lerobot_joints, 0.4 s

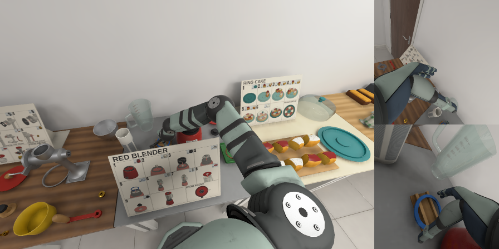R joints 94 19 50 81 35 24 -26, 598 -130 32, 0 1 -100, 100 -3 0, 81, tips 7 -15 101, 19 94 102, 4 97 104, -8 34 55. L joints 168 47 67 80 74 -23 30, 491 265 693, 55 -77 -33, -70 -64 32, 81, tips 13 10 103, 18 -89 104, 3 -89 105, -11 -90 102. Torso joints 797. Base. Head -28 49. Camera 123 -36 708, 58 -32 -75, -48 -88 0
{"right_j1.pos": 93.7, "right_j2.pos": 18.9, "right_j3.pos": 49.6, "right_j4.pos": 80.8, "right_j5.pos": 35.4, "right_j6.pos": 24.4, "right_j7.pos": -26.3, "right_grip.pos": 100, "right_thumb_x.pos": 6.8, "right_thumb_y.pos": -15.1, "right_thumb_z.pos": 100.9, "right_index_x.pos": 18.7, "right_index_y.pos": 94.0, "right_index_z.pos": 102.2, "right_middle_x.pos": 3.5, "right_middle_y.pos": 96.8, "right_middle_z.pos": 104.1, "right_ring_x.pos": -8.3, "right_ring_y.pos": 33.6, "right_ring_z.pos": 55.3, "left_j1.pos": 167.9, "left_j2.pos": 47.4, "left_j3.pos": 67.4, "left_j4.pos": 79.8, "left_j5.pos": 73.7, "left_j6.pos": -23.4, "left_j7.pos": 30.3, "left_grip.pos": 100, "left_thumb_x.pos": 12.6, "left_thumb_y.pos": 10.3, "left_thumb_z.pos": 103.3, "left_index_x.pos": 17.7, "left_index_y.pos": -89.0, "left_index_z.pos": 104.3, "left_middle_x.pos": 3.4, "left_middle_y.pos": -89.5, "left_middle_z.pos": 105.3, "left_ring_x.pos": -10.6, "left_ring_y.pos": -90.1, "left_ring_z.pos": 102.1, "t1.pos": 797.3, "forward.pos": 0.0, "left.pos": 0.0, "turn_left.pos": 0.0, "pan.pos": -28.5, "tilt.pos": 48.6}

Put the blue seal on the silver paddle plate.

{"right_j1.pos": 92.2, "right_j2.pos": 18.3, "right_j3.pos": 48.9, "right_j4.pos": 79.5, "right_j5.pos": 33.9, "right_j6.pos": 24.8, "right_j7.pos": -26.7, "right_grip.pos": 100, "right_thumb_x.pos": 6.8, "right_thumb_y.pos": -15.2, "right_thumb_z.pos": 101.2, "right_index_x.pos": 18.8, "right_index_y.pos": 95.1, "right_index_z.pos": 101.7, "right_middle_x.pos": 3.5, "right_middle_y.pos": 96.2, "right_middle_z.pos": 104.4, "right_ring_x.pos": -8.3, "right_ring_y.pos": 33.6, "right_ring_z.pos": 55.4, "left_j1.pos": 167.9, "left_j2.pos": 47.4, "left_j3.pos": 67.4, "left_j4.pos": 79.9, "left_j5.pos": 73.7, "left_j6.pos": -23.4, "left_j7.pos": 30.4, "left_grip.pos": 100, "left_thumb_x.pos": 12.6, "left_thumb_y.pos": 10.3, "left_thumb_z.pos": 103.3, "left_index_x.pos": 17.7, "left_index_y.pos": -89.0, "left_index_z.pos": 104.3, "left_middle_x.pos": 3.4, "left_middle_y.pos": -89.5, "left_middle_z.pos": 105.3, "left_ring_x.pos": -10.6, "left_ring_y.pos": -90.1, "left_ring_z.pos": 102.1, "t1.pos": 797.3, "forward.pos": -0.1, "left.pos": 0.1, "turn_left.pos": 0.0, "pan.pos": -28.4, "tilt.pos": 48.6}
